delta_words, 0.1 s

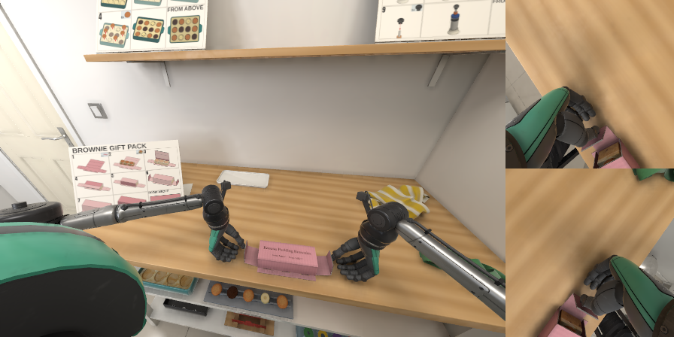R 246 509 282, -66 75 9, 74 66 -11, 17, tips 15 31 125, 21 63 125, 4 63 125, -12 63 122, -28 65 109. L -57 509 329, 66 75 -10, 74 -66 -11, 17, tips 15 -31 125, 21 -63 125, 4 -62 125, -13 -63 122, -27 -65 109. Base. Head 28 30. Camera 535, -1 53 85, 100 2 0

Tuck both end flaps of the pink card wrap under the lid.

R left 14 away 2 tipleft 2 close 1t500500500i500500500m500500500r500500500l500500500 L right 13 near 2 tipright 1 close 1t500500500i499499500m500500501r500500500l499500500 B500500500 E499500
